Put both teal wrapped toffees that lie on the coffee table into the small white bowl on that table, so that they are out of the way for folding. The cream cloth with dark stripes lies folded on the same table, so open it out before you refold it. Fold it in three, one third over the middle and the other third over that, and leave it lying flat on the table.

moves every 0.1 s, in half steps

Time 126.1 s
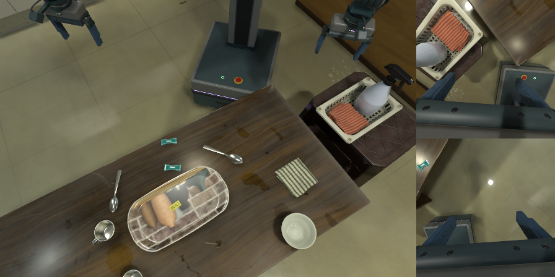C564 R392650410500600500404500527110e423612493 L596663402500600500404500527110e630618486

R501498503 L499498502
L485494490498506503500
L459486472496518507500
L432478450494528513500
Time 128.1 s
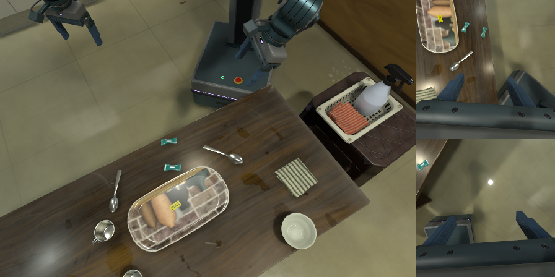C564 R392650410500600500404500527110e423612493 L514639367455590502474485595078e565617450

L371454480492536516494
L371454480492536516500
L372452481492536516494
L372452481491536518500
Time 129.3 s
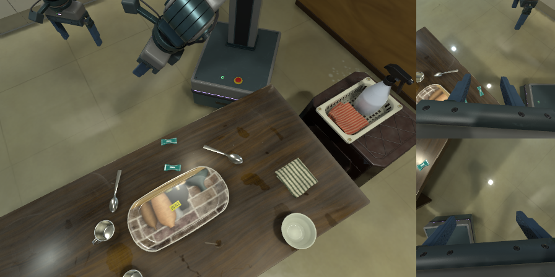C564 R392650410500600500404500527110e423612493 L454619357441577522534499594054e532581424

hold
L497494501
hold
hold
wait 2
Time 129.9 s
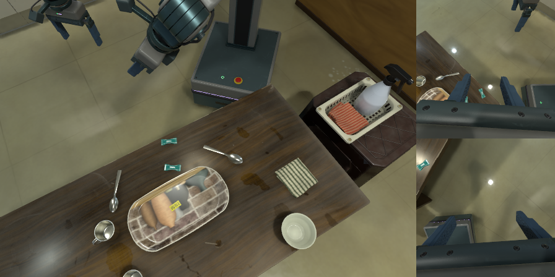C564 R392650410500600500404500527110e423612493 L452618356440577523536500593054e531578422

hold
L505494503
hold
L506494502
hold
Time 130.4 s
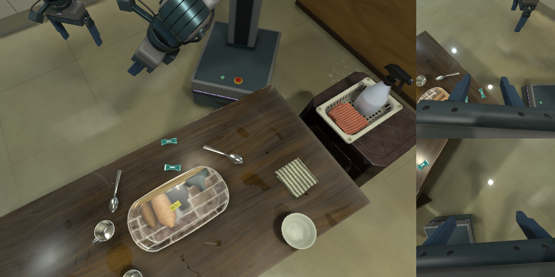C564 R392650410500600500404500527110e423612493 L452618356440577523535500593054e531578422

hold
hold
hold
R502500501 L502500504
R502506501e500508496 L502504504e500502496
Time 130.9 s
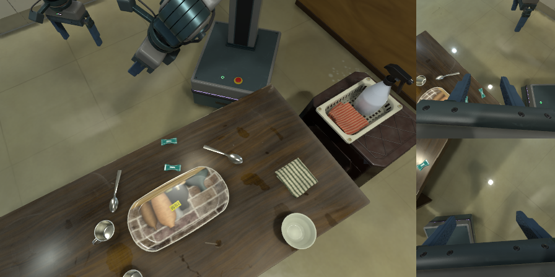C564 R392650410500600500404500527110e423612493 L452618356440577523535500594054e532578422

R502514501e500516496 L502514504e499510494
R502522501e500526496 L503522502e499518494
R502528501e500532496 L503530502e500526493
R502536501e500540496 L503536502e502534494
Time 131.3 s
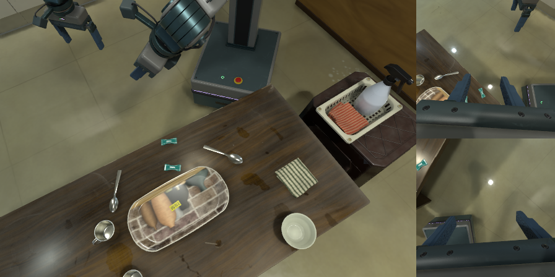C564 R392654410500600500404500527110e423616493 L452622356440577523536500593054e532582422

R502544501e500546496 L503544502e500540496
R502552501e502550497 L503552502e502544494
R502560501e504552498 L503560502e502544494
R503556502e502552497 L503556502e502544494
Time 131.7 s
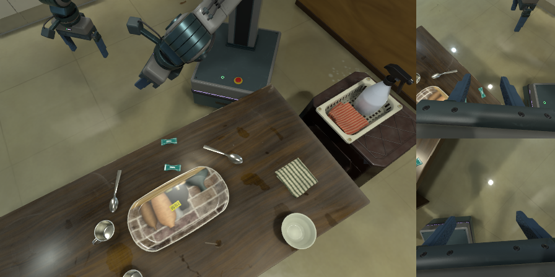C564 R392664410500600500404500527110e423624493 L452632356440577523535500594054e532590422

R503552502e502552497 L503552502e502544494
R503548502e500550496 L502548504e499544494
R502548501e500550496 L502548504e499542494
R502546501e500548496 L502544504e499542494
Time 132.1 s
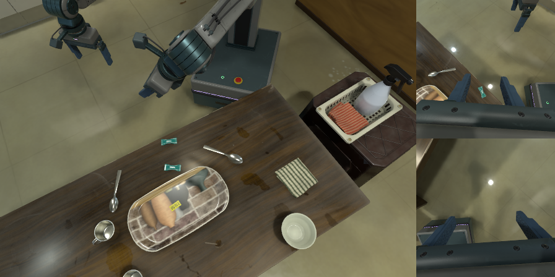C564 R392672410500600500404500527110e423633494 L452640356440577523535500593054e532599422

R502542501e500548496 L502542501e499542494
R502544501e500550496 L502544501e499542494
R502548501e500552496 L503550502e500544493
R502548501e500552496 L503550502e500546496
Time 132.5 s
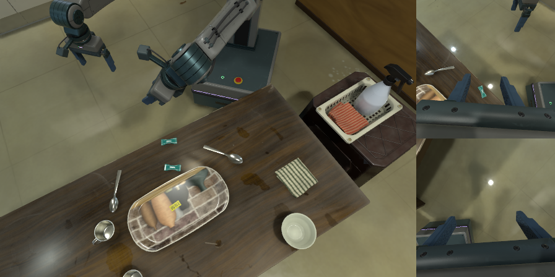C564 R392681410500600500404500527110e423641493 L452649356440577523536500593054e532607422

R502548501e500552496 L503548502e500546496
R502550501e500552496 L503548502e500546496
R502548501e499552497 L503548502e500546496
R502548501e499552497 L503548502e500546496
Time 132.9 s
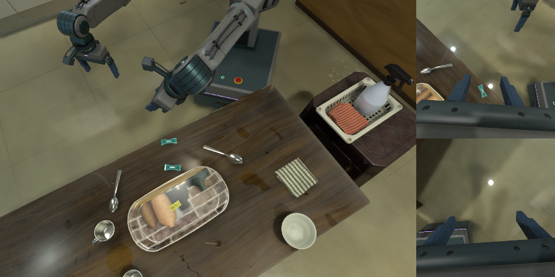C564 R392690410500600500404500527110e423650493 L452658356440577523536500593054e532616422

R502548501e499552497 L503548502e499546494
R502548501e499552497 L502548501e499546494
R502550501e500552496 L501550503e499546494
R502550501e500552496 L501550503e500546496
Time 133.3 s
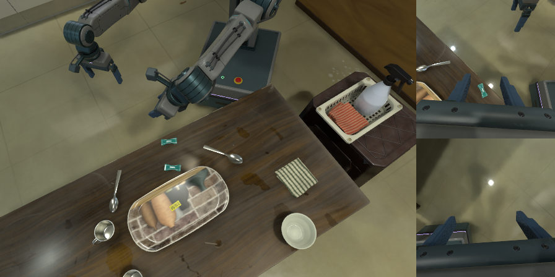C564 R392699410500600500404500527110e423659493 L452667356440577523535500593054e532625422

R502550501e500552496 L502550504e500546496
R502548501e499552497 L503548502e500546496
R502546501e499552497 L503548502e500546496
R502550501e499552497 L503550502e500546496
